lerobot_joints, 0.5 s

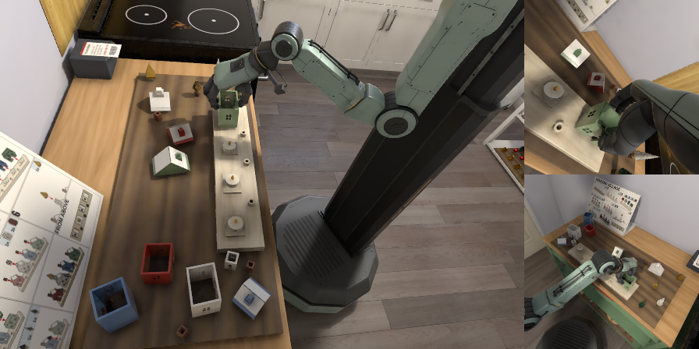R joints 43 -5 121 0 -76 -26, 415 -313 102, -10 -25 -96, 92 -39 0, 52, tips 20 19 148, 31 89 150, 8 89 150, -13 52 67. Torso joints 755. Base. Camera 765 324 695, -41 -47 -78, -86 49 15
{"j1.pos": 43.2, "j2.pos": -4.7, "j3.pos": 121.0, "j4.pos": 0.3, "j5.pos": -76.3, "j6.pos": -25.6, "grip.pos": 45, "thumb_x.pos": 19.9, "thumb_y.pos": 18.6, "thumb_z.pos": 148.3, "index_x.pos": 31.1, "index_y.pos": 89.1, "index_z.pos": 150.0, "middle_x.pos": 8.5, "middle_y.pos": 89.4, "middle_z.pos": 149.5, "ring_x.pos": -13.5, "ring_y.pos": 51.7, "ring_z.pos": 66.9, "t1.pos": 755.0, "forward.pos": 0.0, "left.pos": 0.0, "turn_left.pos": 0.0}

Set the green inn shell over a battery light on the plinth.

{"j1.pos": 43.0, "j2.pos": -4.9, "j3.pos": 120.7, "j4.pos": 0.2, "j5.pos": -75.8, "j6.pos": -25.5, "grip.pos": 32, "thumb_x.pos": 20.5, "thumb_y.pos": 29.5, "thumb_z.pos": 147.6, "index_x.pos": 29.8, "index_y.pos": 82.6, "index_z.pos": 149.0, "middle_x.pos": 8.2, "middle_y.pos": 85.4, "middle_z.pos": 148.8, "ring_x.pos": -13.4, "ring_y.pos": 51.2, "ring_z.pos": 67.3, "t1.pos": 755.1, "forward.pos": 0.0, "left.pos": 0.0, "turn_left.pos": 0.0}
